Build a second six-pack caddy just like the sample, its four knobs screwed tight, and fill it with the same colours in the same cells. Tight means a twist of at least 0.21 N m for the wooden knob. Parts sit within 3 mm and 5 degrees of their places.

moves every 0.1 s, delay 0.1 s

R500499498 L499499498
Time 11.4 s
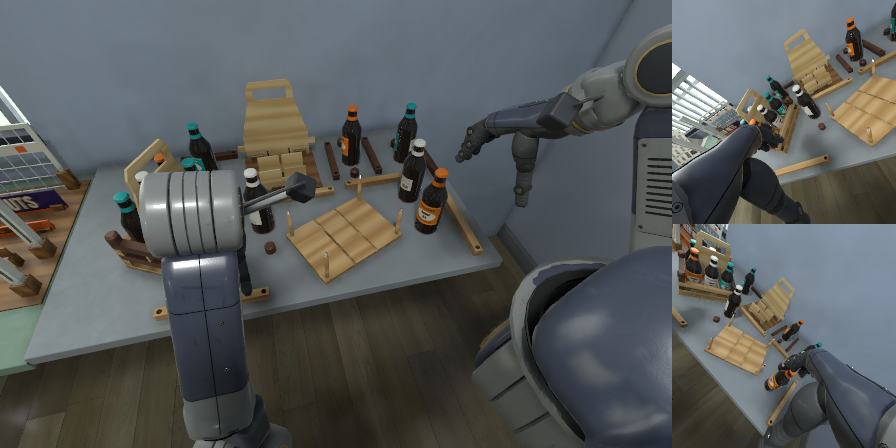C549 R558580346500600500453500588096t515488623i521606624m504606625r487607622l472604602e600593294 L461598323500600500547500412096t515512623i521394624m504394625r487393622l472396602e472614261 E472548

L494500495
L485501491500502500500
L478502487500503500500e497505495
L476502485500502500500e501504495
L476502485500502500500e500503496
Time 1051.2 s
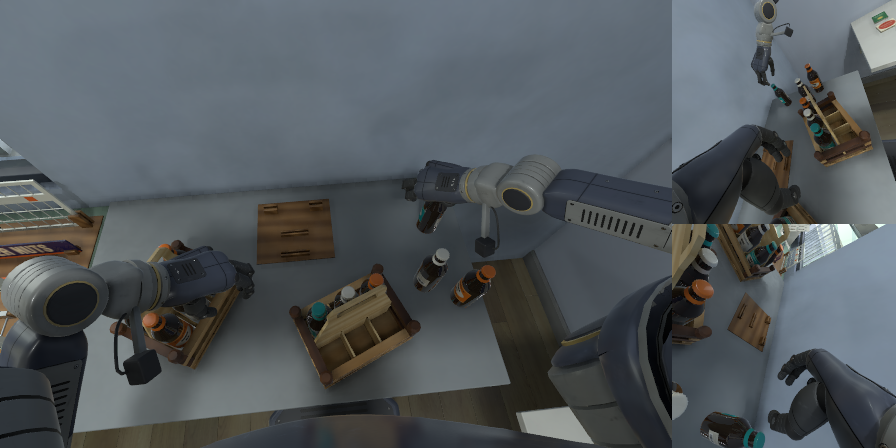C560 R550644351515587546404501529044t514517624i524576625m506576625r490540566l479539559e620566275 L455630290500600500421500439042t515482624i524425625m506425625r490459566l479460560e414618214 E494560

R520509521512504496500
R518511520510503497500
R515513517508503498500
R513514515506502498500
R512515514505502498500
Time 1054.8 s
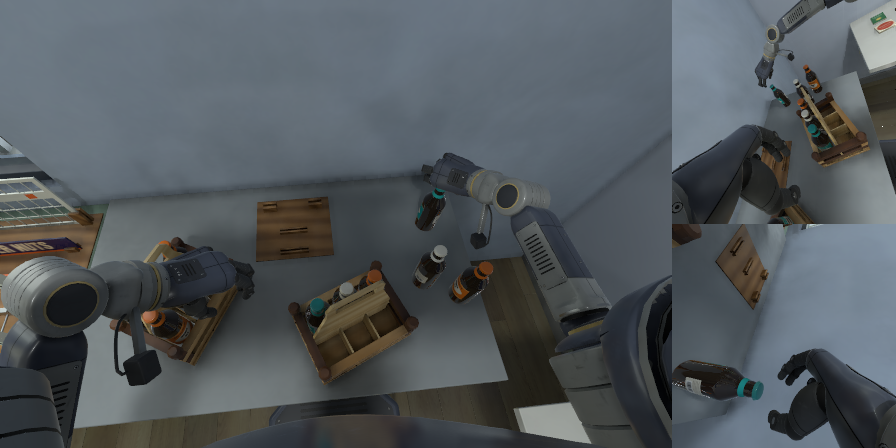C560 R565655372527571565407500538044t514517624i524576625m506576625r490540566l479539559e592618256 L455630290500600500421500439042t515482624i524425625m506425625r490459566l479460560e414618214 E494560

R495500509 B490497500
R495499509 B489497500
R496499509 B488496500
R496499510 B487496500
R495499512 B487496501
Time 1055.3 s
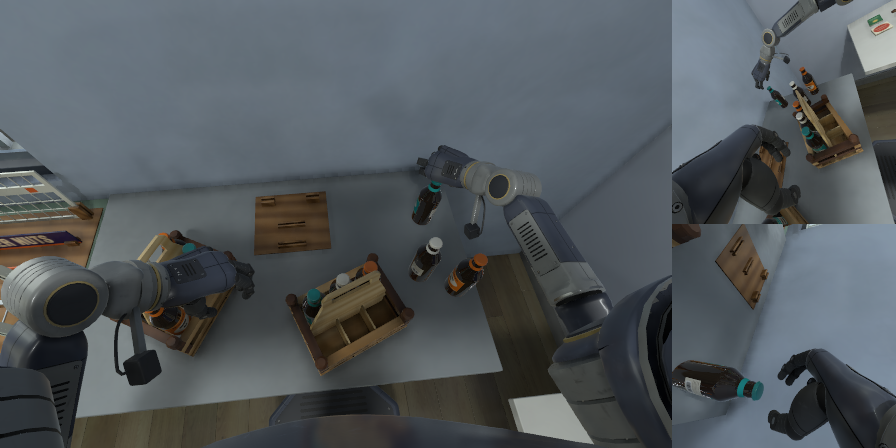C560 R563656377527571565407500538044t514517624i524576625m506576625r490540566l479539559e592617262 L455630290500600500421500439042t515482624i524425625m506425625r490459566l479460560e414618214 E494560

R495499513 B486496501
R494499513 B486496500
R494499513 B485496500
R493499513 B485496500
R494499514 B484496500
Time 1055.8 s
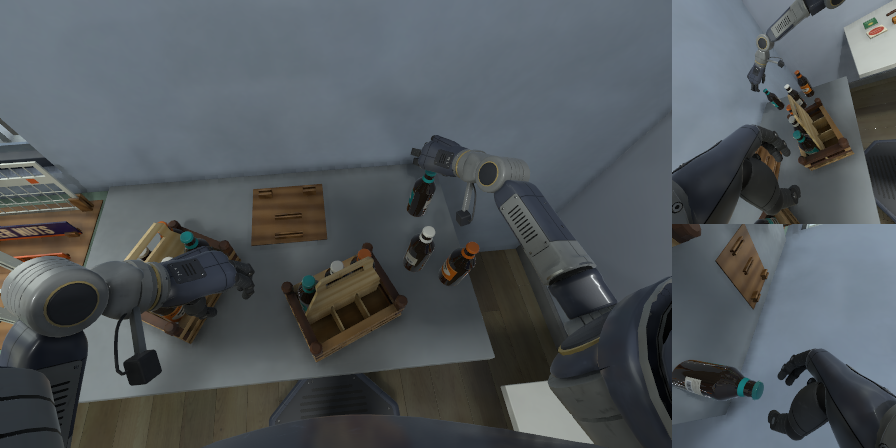C560 R559656386527571565407500538044t514517624i524576625m506576625r490540566l479539559e593614271 L455630290500600500421500439042t515482624i524425625m506425625r490459566l479460560e414618213 E494560

R494499514 B484495500
R494499514 B484495500
R494499514 B484495500
R494499514 B484496500
R494499514 B484496500
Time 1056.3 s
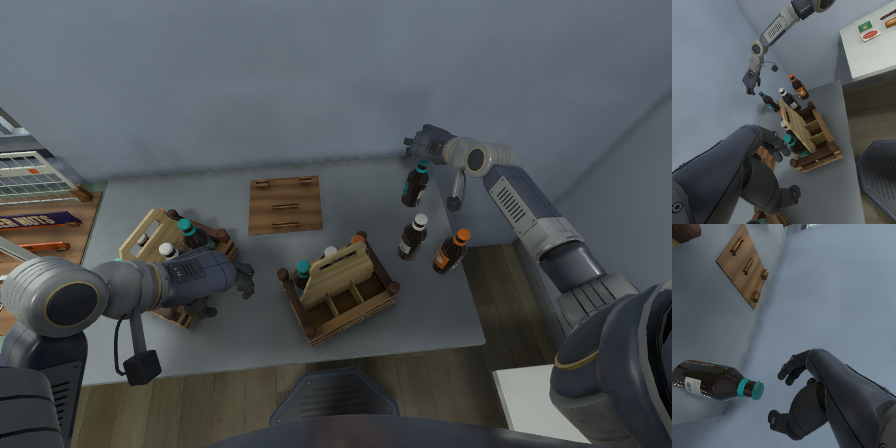C560 R556656394527571565407500538044t514517624i524576625m506576625r490540566l479539559e591611279 L455630290500600500421500439042t515482624i524425625m506425625r490459566l479460560e414618214 E494560

R493499514 B485496500
R493498513 B485495501
R494499513 B485495501
R495499512 B486496500
R495499511 B487497500
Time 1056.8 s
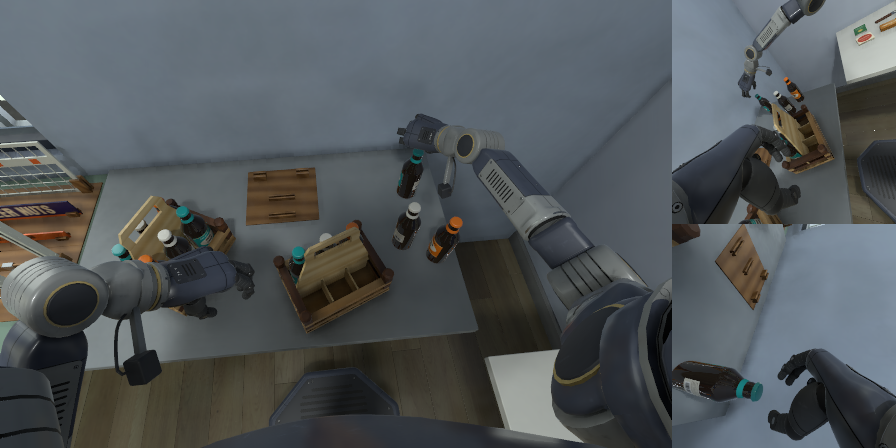C560 R553656402527571565407500538044t514517624i524576625m506576625r490540566l479539559e589608288 L455630290500600500421500439042t515482624i524425625m506425625r490459566l479460560e414618214 E494560

R495499511 B488497500
R495499510 B488496500
R495499509 B489497500
R496499508 B490497500
R497499507 B491497500
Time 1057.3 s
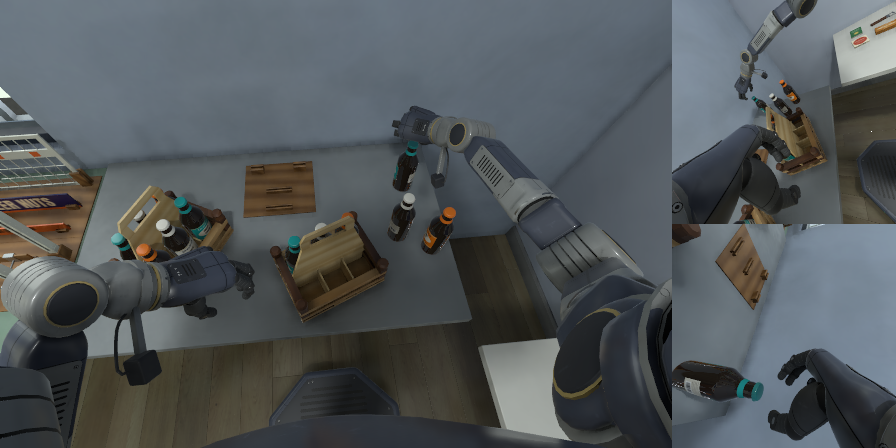C560 R551656408527571565407500538044t514517624i524576625m506576625r490540566l479539559e585605295 L455630290500600500421500439042t515482624i524425625m506425625r490459566l479460560e414618214 E494560

R497499506 B492498500
R497499505 B494499500
R498499504 B495499500
R498499503 B496498500
R499499502 B497499500
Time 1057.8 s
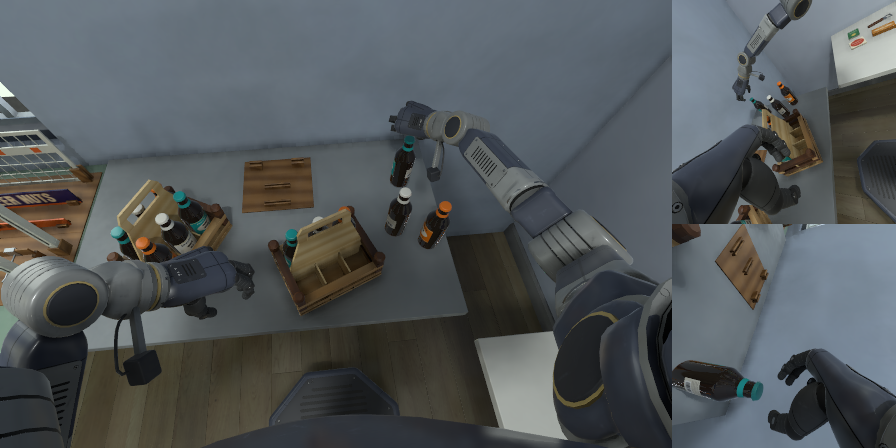C560 R549656412527571565407500538044t514517624i524576625m506576625r490540566l479539559e583603299 L455630290500600500421500439042t515482624i524425625m506425625r490459566l479460560e414618214 E494560

hold
hold
R499500499
hold
hold
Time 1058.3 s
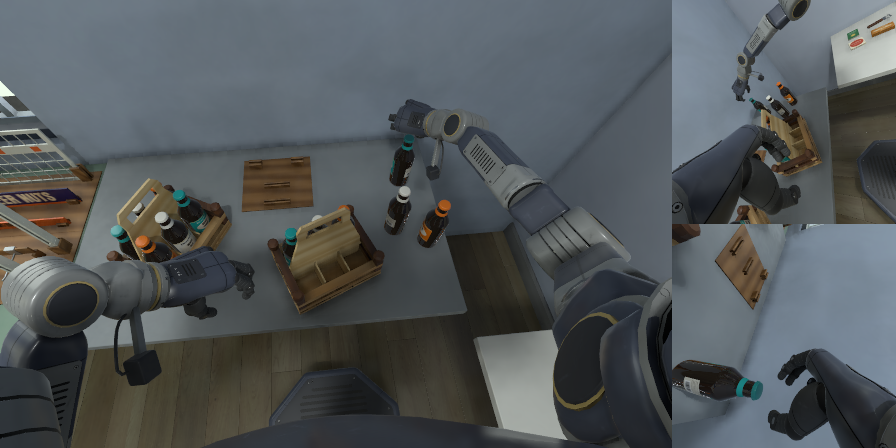C560 R549656413527571565407500538044t514517624i524576625m506576625r490540566l479539559e582603299 L455630290500600500421500439042t515482624i524425625m506425625r490459566l479460560e414618214 E494560

hold
R500503498t501499500i500501500m500501500
R500507499
R501510499
R501511498
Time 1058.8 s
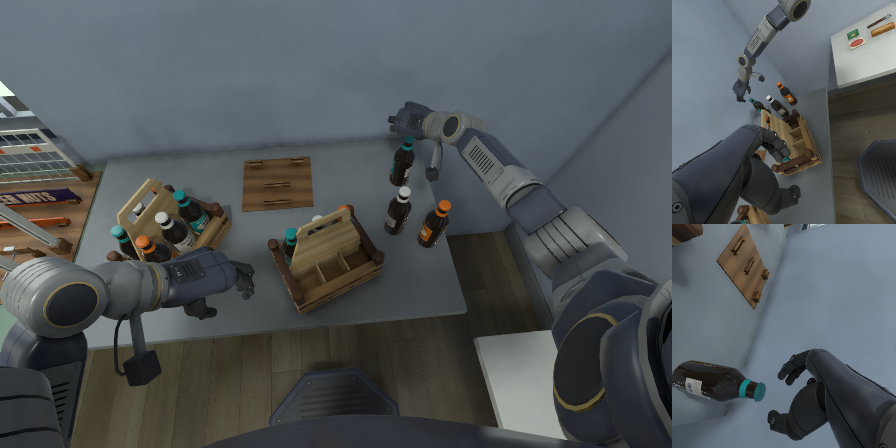C560 R549658413527571565407500538045t515517624i524577625m506577625r490540566l479539559e581604299 L455630290500600500421500439042t515482624i524425625m506425625r490459566l479460560e414618214 E494560

R501512498
R500513498
R500513498
R500512499
R499510499
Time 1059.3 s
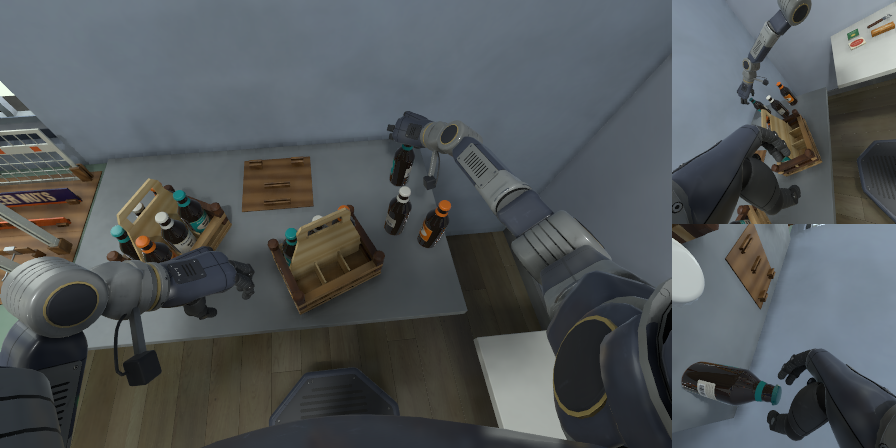C560 R550666413527571565407500538045t515517624i524577625m506577625r490540566l479539559e577606299 L455630290500600500421500439042t515482624i524425625m506425625r490459566l479460560e414618214 E494560

R500509498500501500500
R500505498
hold
hold
hold
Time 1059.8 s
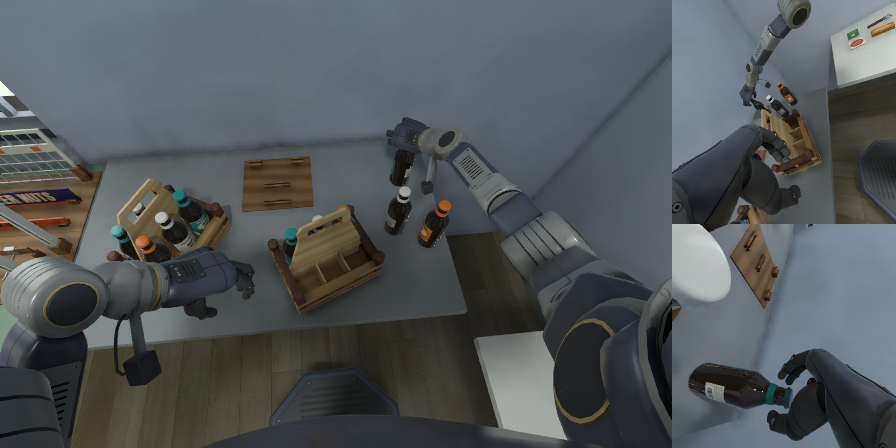C560 R549669413527571565408500538045t515517624i524577625m506577625r490540566l479539559e575607300 L455630290500600500421500439042t515482624i524425625m506425625r490459566l479460560e414618214 E494560

hold
R500498499
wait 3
Rt500505500i500495500m500496500
hold
Ri500495500m500496500
Rt500503500i500495500m500496500
Rt500503500i500495500m500496500
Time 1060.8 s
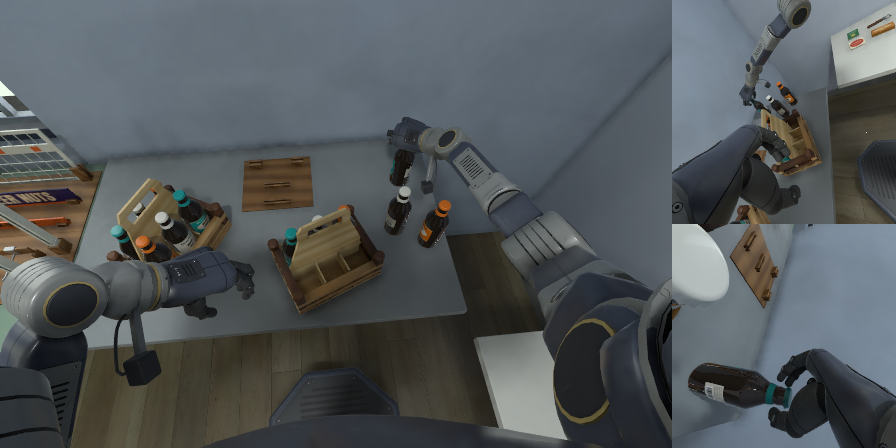C560 R549669413527571565408500538036t515521624i524572625m506573625r490540566l479539559e575607300 L455630290500600500421500439042t515482624i524425625m506425625r490459566l479460560e414618214 E494560

Ri500495500m500496500
Rt499503500i500495500m500496500
Rt499503500i500495500m500496500
Rt500503500i500495500m500496500
Rt500504501i499500500m500496501
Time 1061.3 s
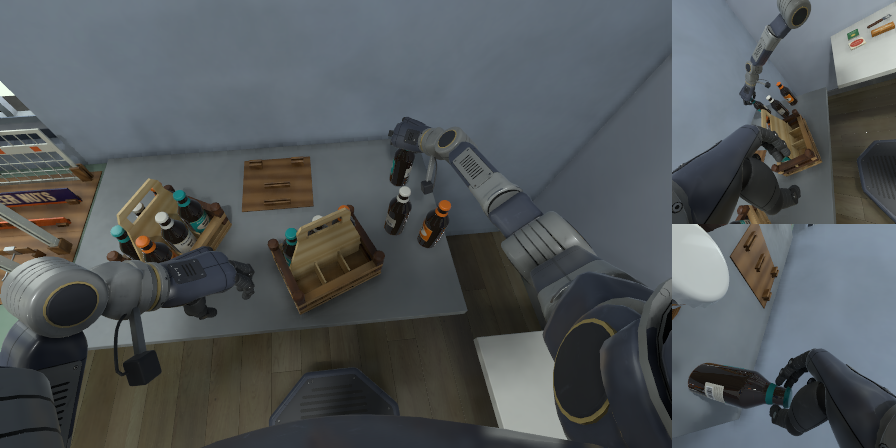C560 R549669413527571565408500538026t515525624i524565626m506567625r490540566l479539559e575607300 L455630290500600500421500439042t515482624i524425625m506425625r490459566l479460560e414618214 E494560

Rt500499500m500496500
Rm500495500
Rt501506499i500495499m500498499
Rt502517496i499491498m500495497r500500498l500500498
Rt502518496m500495497r500500497l501500497
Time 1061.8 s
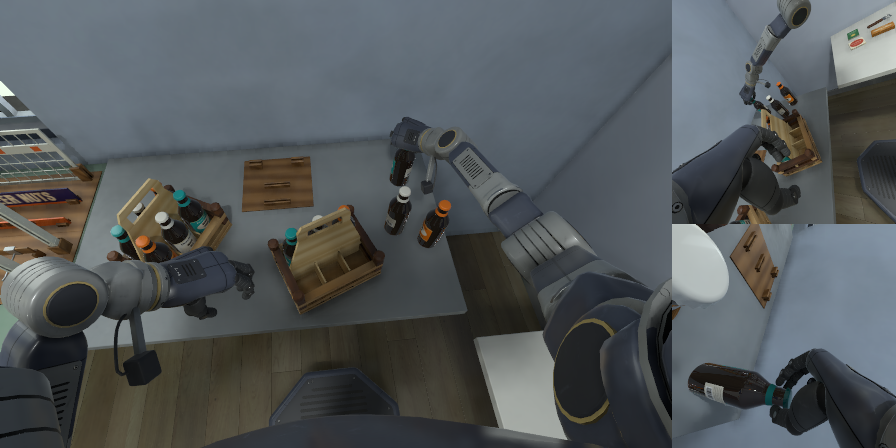C560 R549669413527571565408500538024t515524624i523565626m506562626r490540566l479539559e575607300 L455630290500600500421500439042t515482624i524425625m506425625r490459566l479460560e414618214 E494560

Rt501518495i499491497m500492497
Rt502519495i499490497r500500497l501501498
R500497499m499491496r500500497l500500498
R500494498t502520494i498489497l500500498
R500490499r500500497l500500498
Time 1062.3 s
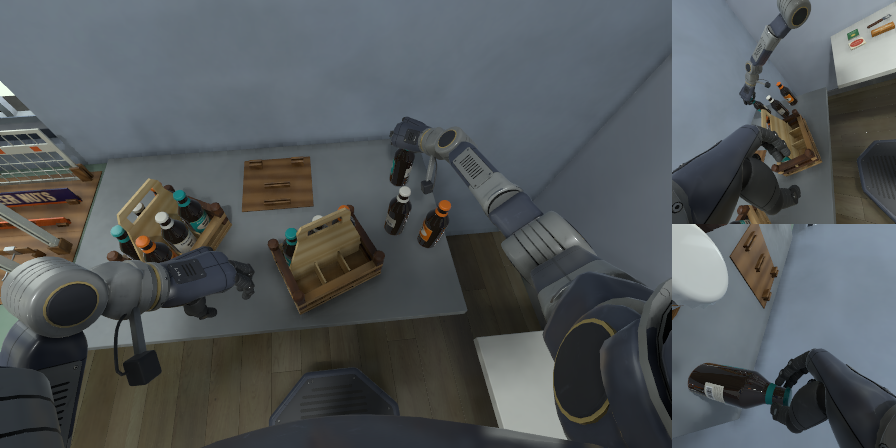C560 R550669413527571565408500538021t515527624i524564626m506563625r490540561l479540555e576607299 L455630290500600500421500439042t515482624i524425625m506425625r490459566l479460560e414618214 E494560

R500487499t501522493i498487496m499490496l500501498
R500486499t501525491i498486495m500489495r500501497l500501498
R500486498l500501498
R499486498i498486495
R499488499r499501499l500501499e506495502
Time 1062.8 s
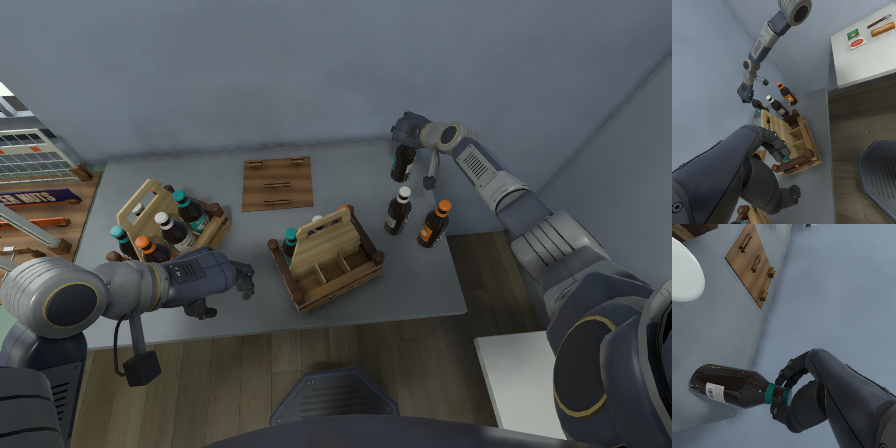C560 R550663412527571565408500538020t516528624i524564626m507562625r490541557l479541552e579605298 L455630290500600500421500439042t515482624i524425625m506425625r490459566l479460560e414618214 E494560

R499492499e504495503
R499495499
Rr500501499
hold
hold
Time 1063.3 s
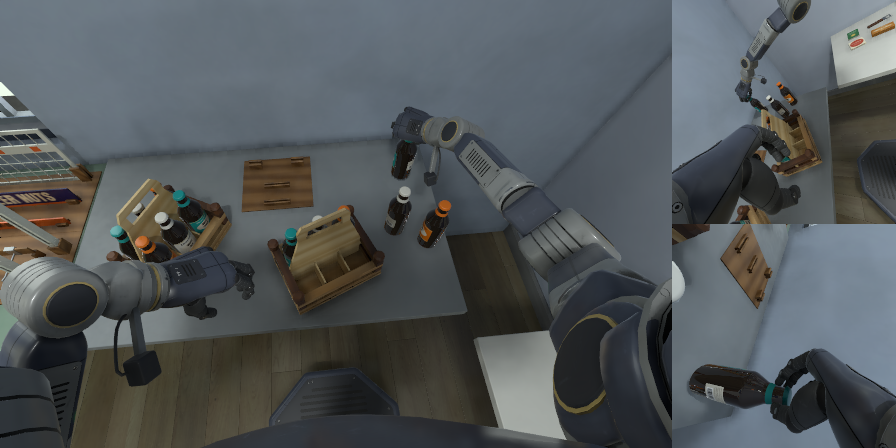C560 R549661413527571565408500538020t516528624i524564626m507562625r490542556l478542551e580604299 L455630290500600500421500439042t515482624i524425625m506425625r490459566l479460560e414618214 E494560

R498490495
R496482492
R494480491
R493482491501499500500
R491484489500497500500
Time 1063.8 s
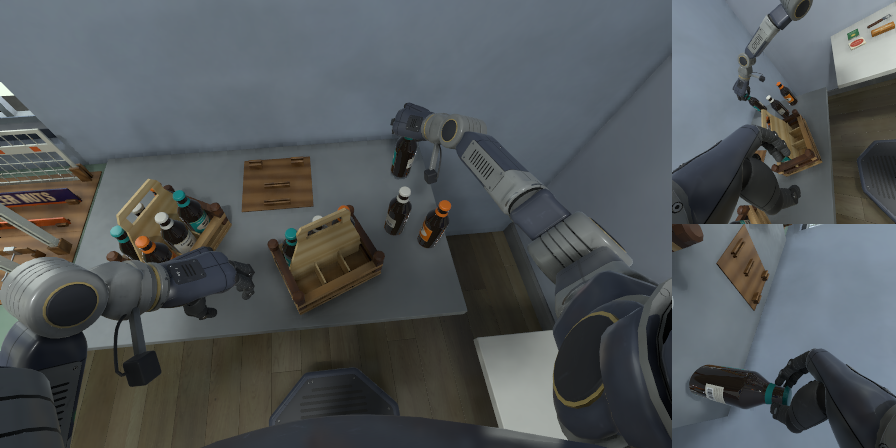C560 R548656411527571565408500538020t515528624i524564626m507562625r490543556l478542551e583604297 L455630290500600500421500439042t515482624i524425625m506425625r490459566l479460560e414618214 E494560

R490485488499495500500
R488485487499494500500
R487485486500493500500
R486485485500493500500
R485485484499493500500e507496499
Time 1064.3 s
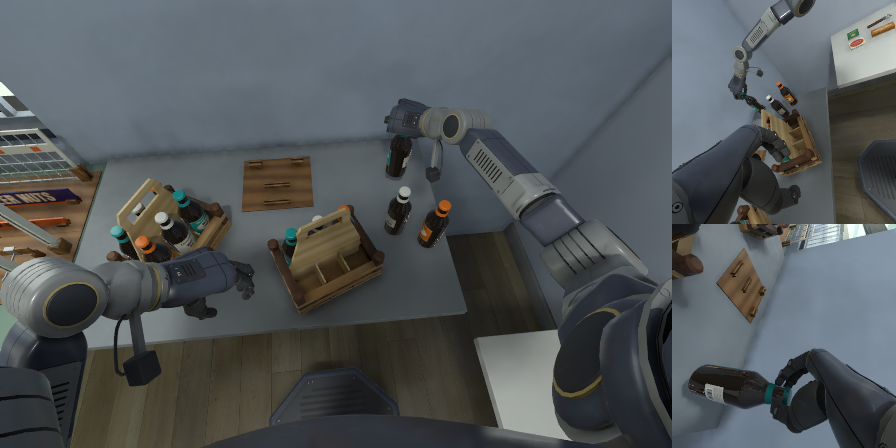C560 R541648404520571567404500528020t515528624i524564626m507562625r490543556l478542551e587604293 L455630290500600499421500439042t515482624i524425625m506425625r490459566l479460560e414618214 E494560

R484484484499492500500
R484484484500492500500
R483484483499492500500
R483484482499492500500
R484483481499492500500
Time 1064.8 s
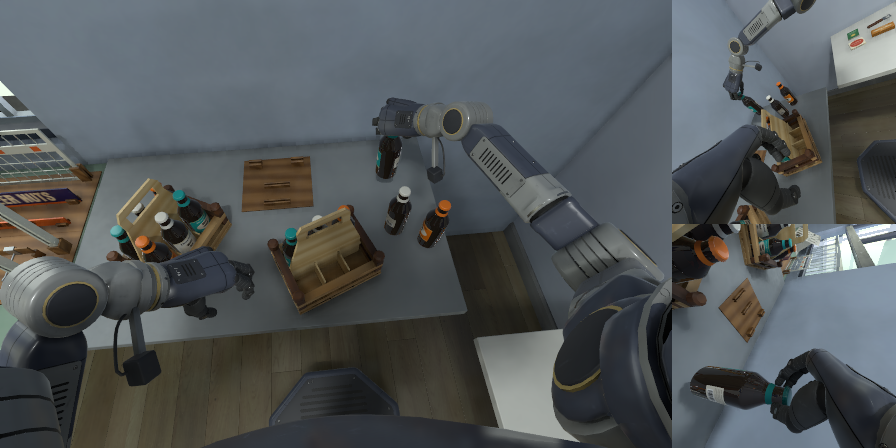C560 R533641397511572568401501515020t515528624i524564625m507562625r490543556l478542551e590603293 L455630290500600500421500439042t515482624i524425625m506425625r490459566l479460560e414618214 E494560

R484485479499491501500
R486488476500489501500
R489491473500488500500
R491494470500488500500e508501490
R492496468500488500500e508501488
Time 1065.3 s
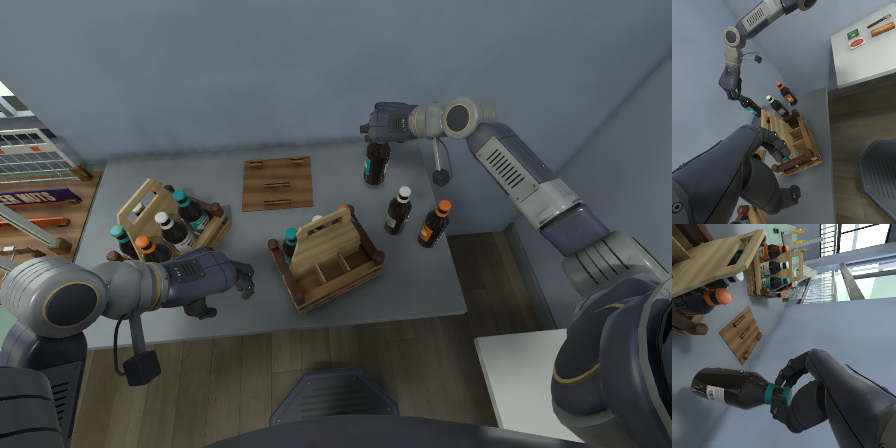C560 R524634384496573568400500494020t515528624i524564625m507562625r490543556l478542551e594603288 L455630290500600500421500439042t515482624i524425625m506425625r490459566l479460560e414618214 E494560

R494497468500488500500e506503487
R496497469500487500500e505504488
R500498470499487500500e506504487
R504498471499488500500e507503486
R509499471500489500500e507502484
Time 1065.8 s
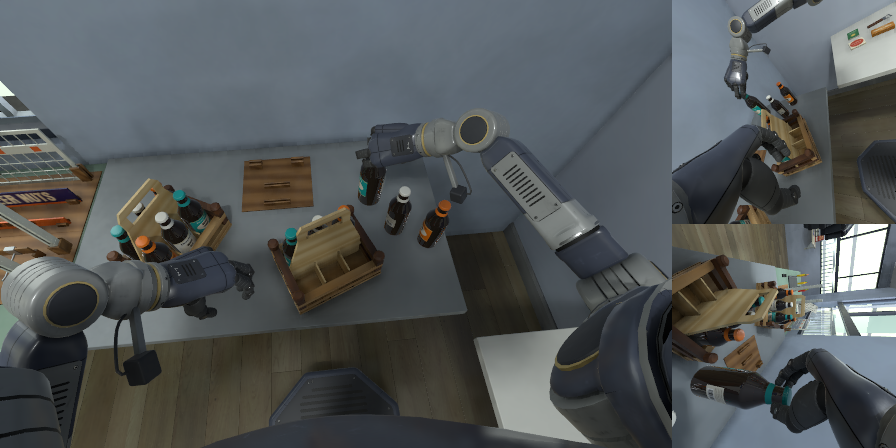C560 R522634367480573565404500471020t515528624i524564625m507562625r490543556l478542551e597606280 L455630290500600500421500439042t515482624i524425625m506425625r490459566l479460560e414618214 E494560

R513499472500489500500
R515499473500489500500
R515499474499490500500
R514498475499490500500
R512498476500490500500
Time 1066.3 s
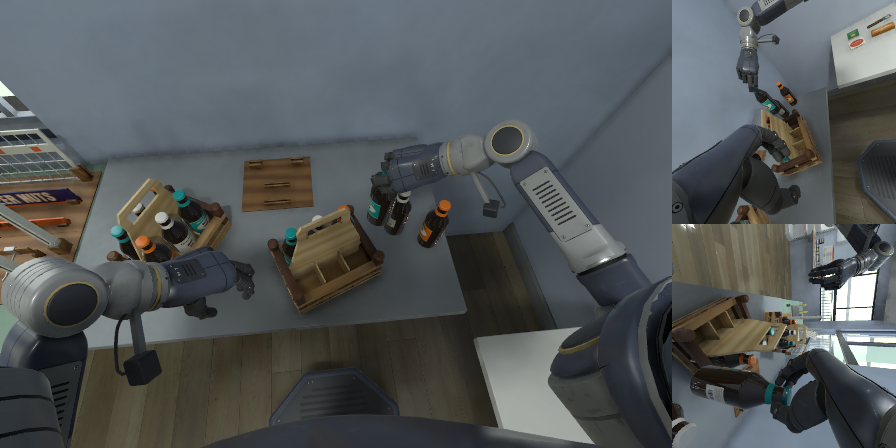C560 R527634354468573561411500454020t515528624i524563625m507562625r490543556l478542551e600607272 L455630290500600500421500439042t515482624i524425625m506425625r490459566l479460560e414618214 E494560

R508499478500491500500e506498491
R502499480499492499500e505497494
R495499482499493499500e502499497
R489500484500495500500e499501498
R485501487500496500500e498503500
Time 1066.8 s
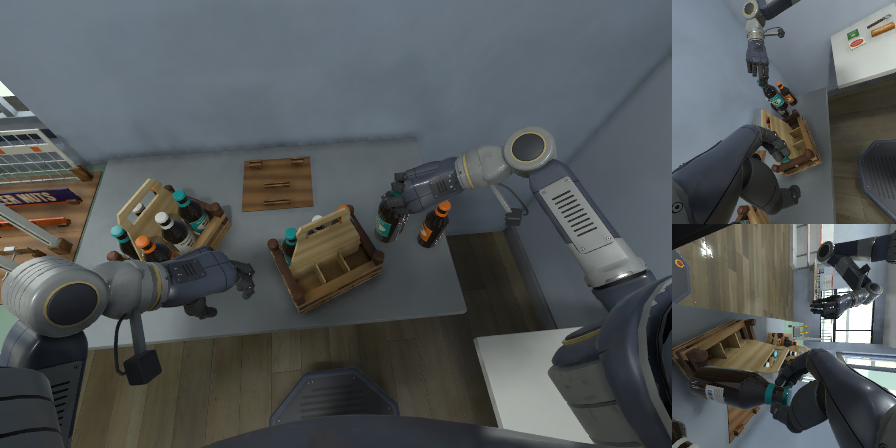C560 R529634342459573554420500439020t515528624i524563625m507562625r490543556l478542551e602607266 L455630290500600500421500439042t515482624i524425625m506425625r490459566l479460560e414618214 E494560

R483501489500496500500e497503503
R482501489500496500500t503525492i497485495e496502504
R482500489500496500500e496502504
R483500489500497500500e497502504
R485500489500497500500e497502503
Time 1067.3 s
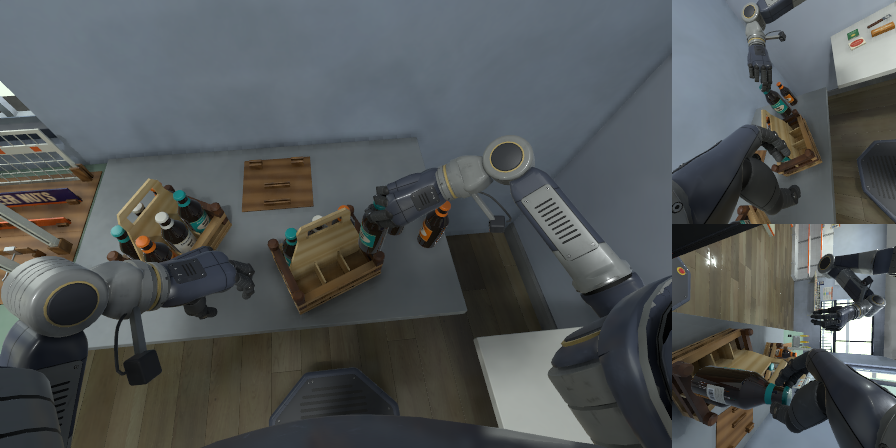C560 R520635337455573551425500434020t516528624i524564626m507562625r490543556l478542551e600609268 L455630290500600500421500439042t515482624i524425625m506425625r490459566l479460560e414618214 E494560

R491498493e498501502
Re499500501
hold
hold
hold
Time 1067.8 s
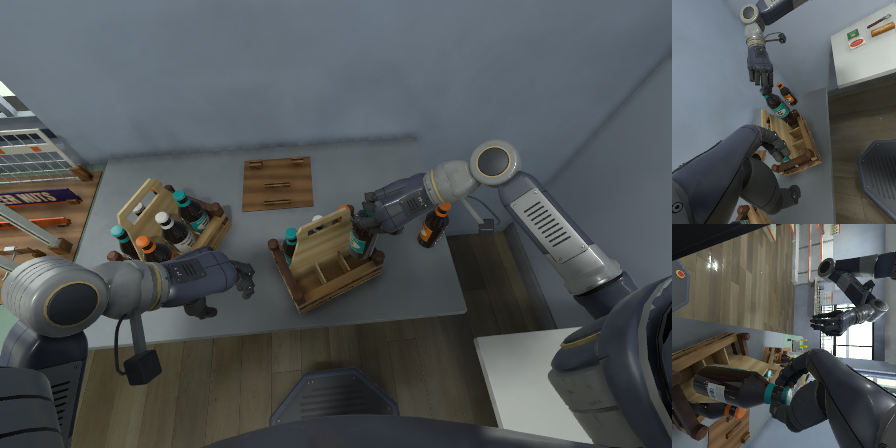C560 R516635335454573550427500432020t517528625i524564626m507562625r490543556l478542551e599609268 L455630290500600500421500439042t515482624i524425625m506425625r490459566l479460560e414618214 E494560

R500499498t501525491
hold
R499499499
R498501501
R496504502
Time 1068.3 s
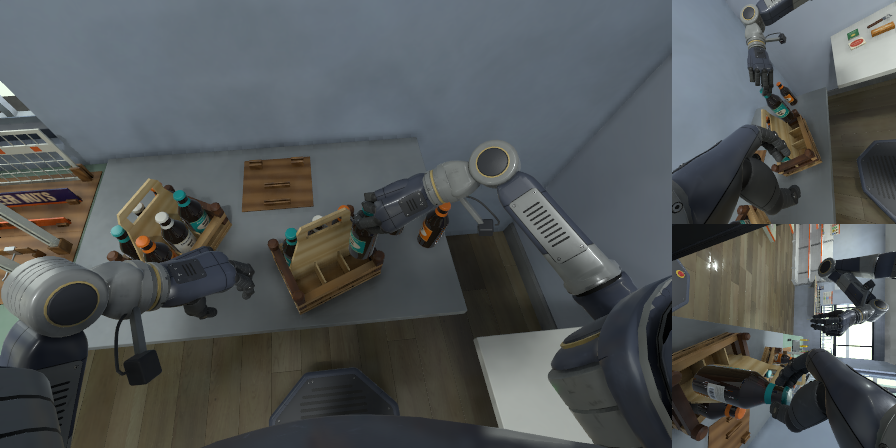C560 R516636336454573550426500432020t516528624i524564626m507562625r490543556l478542551e599609269 L455630290500600500421500439042t515482624i524425625m506425625r490459566l479460560e414618214 E494560

R494504503500500499500
R494505502
R495507502500500499500
R496508501
R498508500
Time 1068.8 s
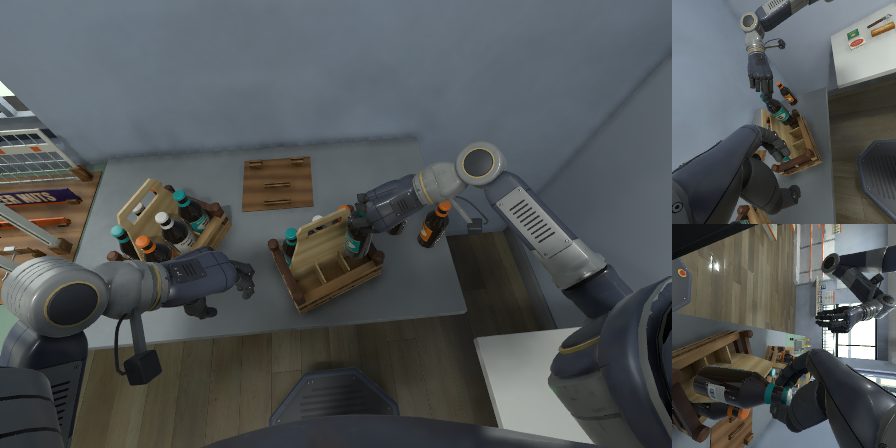C560 R513640337455574550427501432020t516528624i524564626m507562625r490543556l478542551e597610271 L455630290500600500421500439042t515482624i524425625m506425625r490459566l479460560e414618214 E494560

R499507499
R500506499t500524492
R500504499
R500501499
hold
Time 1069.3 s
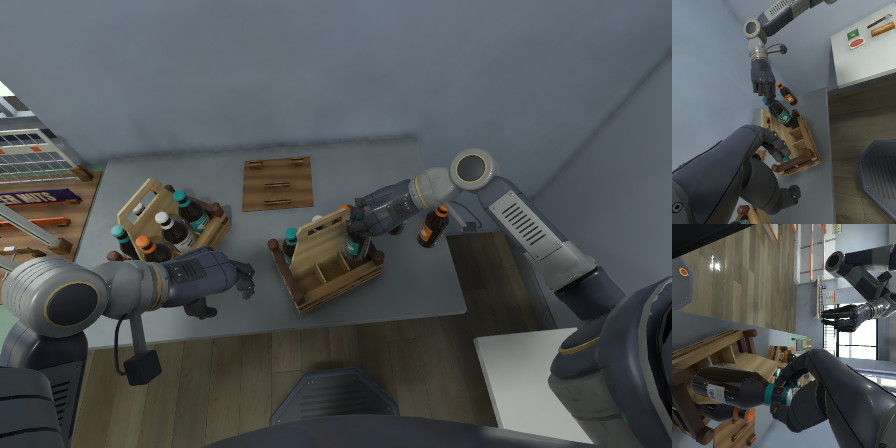C560 R513644338455574550427501432020t516528624i524563626m507562625r490543556l478542551e596611271 L455630290500600500421500439042t515482624i524425625m506425625r490459566l479460560e414618214 E494560

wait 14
R500499498
R500500499
R500501499
R500502498e502499501
R500504498
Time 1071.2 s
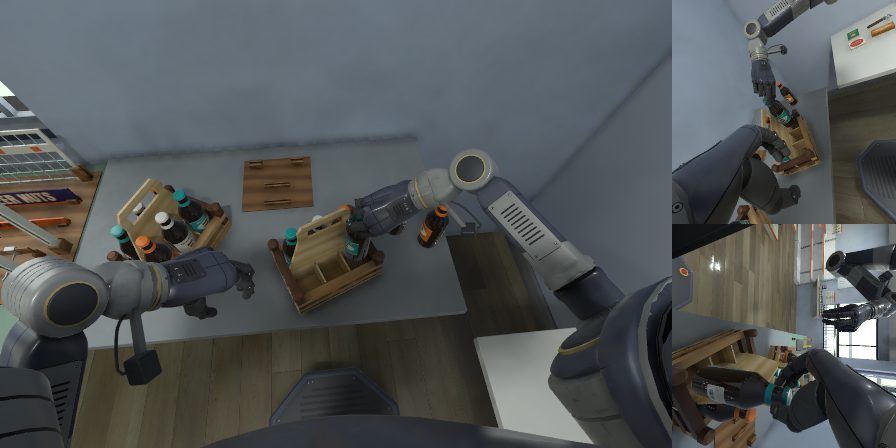C560 R513645338455574550427501432020t515528624i524563626m507562625r490543556l478542551e596611271 L455630290500600500421500439042t515482624i524425625m506425625r490459566l479460560e414619214 E494560

R501504499
R501503499
R500504499t501525491m499490496
R500504498
R500504498
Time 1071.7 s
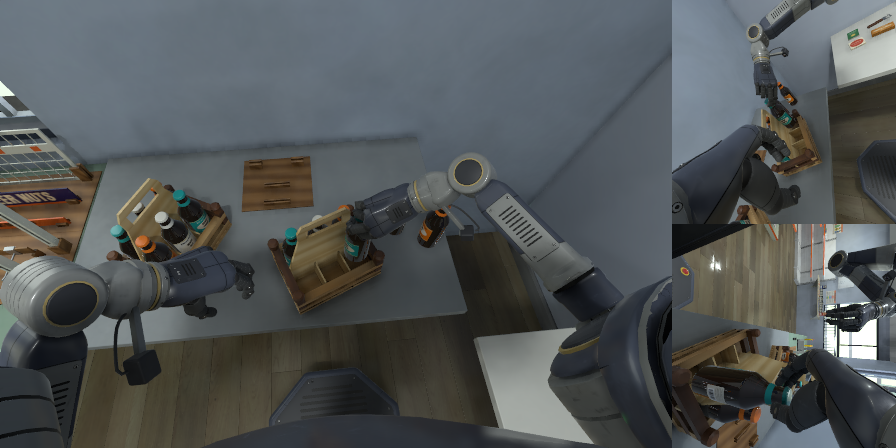C560 R513648338455574550427501432020t515528624i524563626m507563625r490543556l478542551e595612270 L455630290500600500421500439042t515482624i524425625m506425625r490459566l479460560e414618214 E494560

R500504498
R500504499
R500504499
R500504499
R500504498
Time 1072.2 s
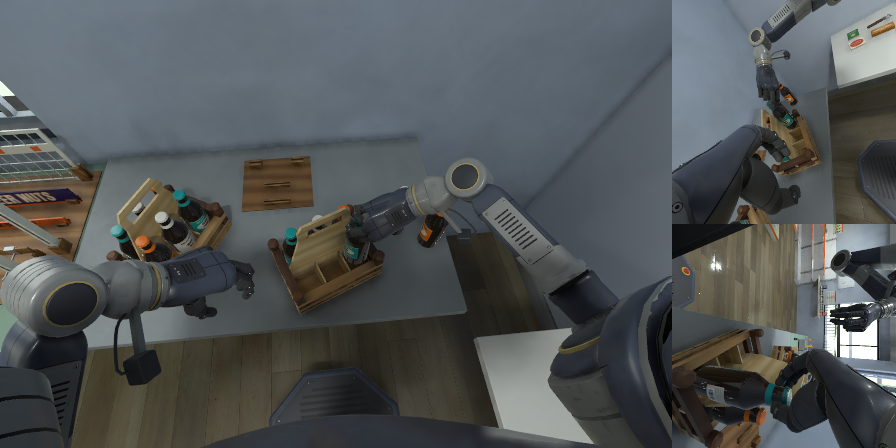C560 R513651338455574550427501432020t515528624i524563626m507563625r490543556l478542551e594613269 L455630290500600500421500439042t515482624i524425625m506425625r490459566l479460560e414618214 E494560

R500504498
R501504498
R501504498
R500504498
R500504499
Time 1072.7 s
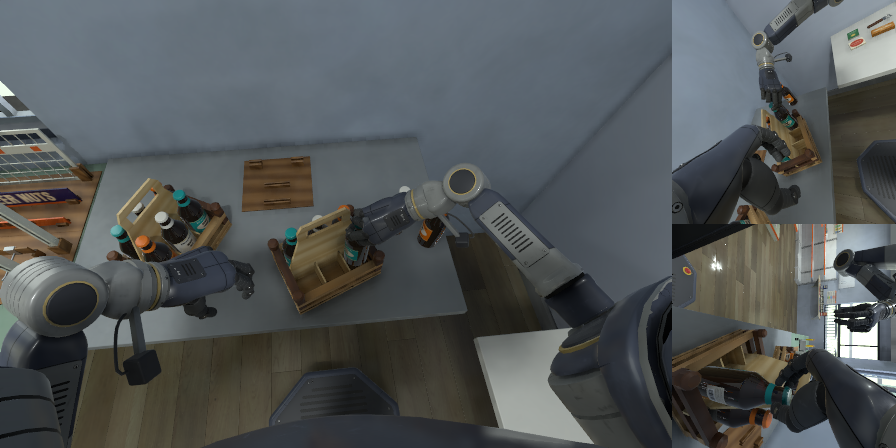C560 R513654338455574550427501432020t515528624i524563626m507563625r490543556l478542551e594614269 L455630290500600500421500439042t515482624i524425625m506425625r490459566l479460560e414618214 E494560

R500504499
R500503498
R500504498
R500504499
R500504499
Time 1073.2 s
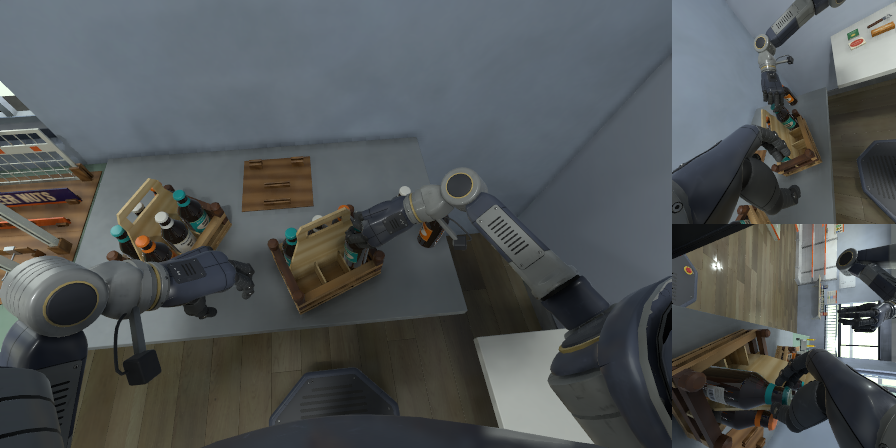C560 R513657338455574550426501432020t515528624i524563626m507563625r490543556l478542551e592615268 L455630290500600500421500439042t515482624i524425625m506425625r490459566l479460560e414618214 E494560

R500504499
R500504498
R500504498
R500504499
R500504499e501498502
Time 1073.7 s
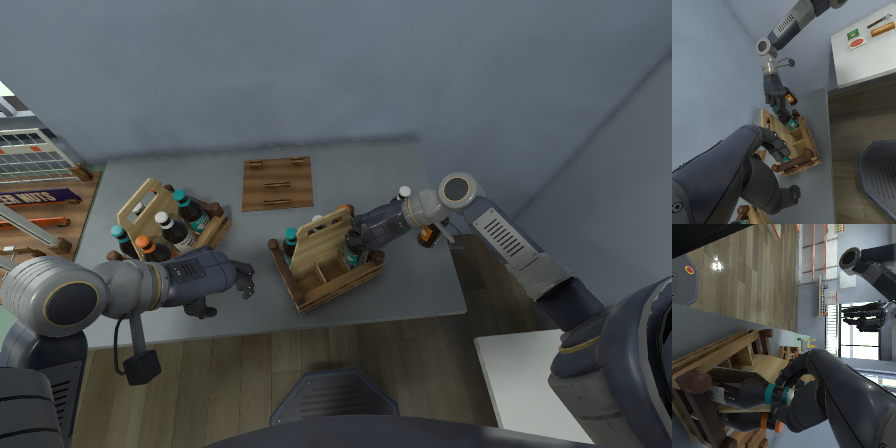C560 R513660338455574550427501432020t515528624i524563626m507563625r490543556l478542551e592616268 L455630290500600500421500439042t515482624i524425625m506425625r490459566l479460560e414618214 E494560

R500503498
R501503498
R501504499
R500504499
R500503499
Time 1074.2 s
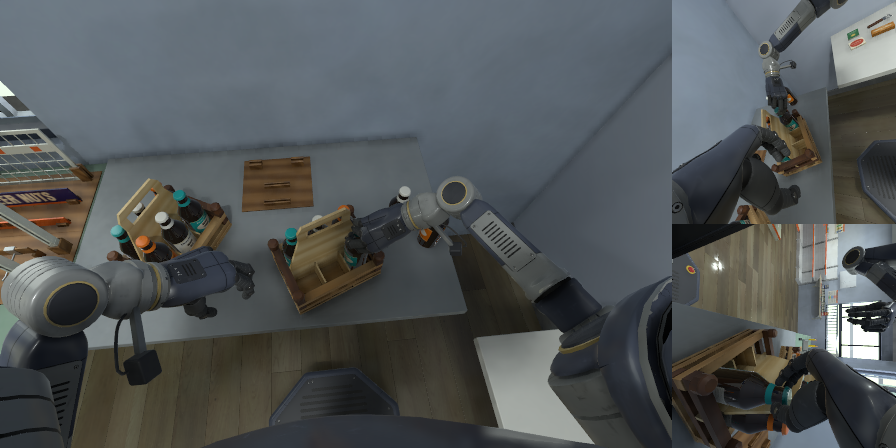C560 R513663338455574550427501432020t515528624i524563626m507563625r490543556l478542551e591616268 L455630290500600500421500439042t515482624i524425625m506425625r490459566l479460560e414618214 E494560

R500504499
R500504499
R501504498
R500498498
hold
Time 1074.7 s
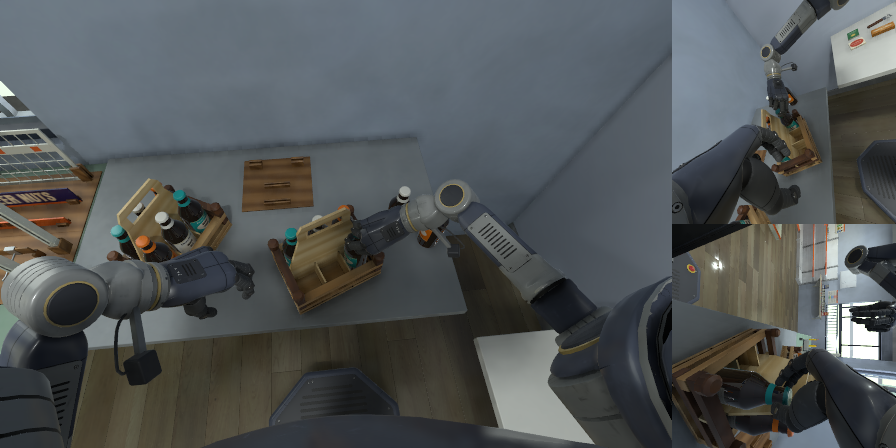C560 R513666338455574550426501432020t514528624i524563625m506563625r490543556l478542551e590616268 L455630290500600500421500439042t515482624i524425625m506425625r490459566l479460560e414618214 E494560

hold
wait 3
R500499499t501516495i499490497m500493497
Rt500504499i500498499m500498499
Rt500499500i500501500m500501500
Rt500498500i499503500m500503500
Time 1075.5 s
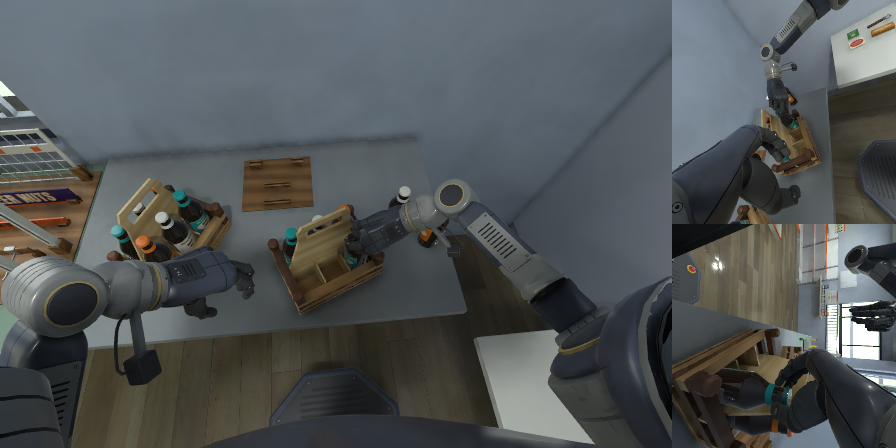C560 R512665338455574550427501432022t515527624i524564625m507563625r490543556l478542551e590616268 L455630290500600500421500439042t515482624i524425625m506425625r490459566l479460560e414618214 E494560

Rt500497500i499504500m500504500
Rt500496500i500505500m500506500r500500501l500500501
Rt500490500i500510500m500511500r500500503l500499501
Rt500493500r500499503l501498505
Rt500496500r500498507l500499503
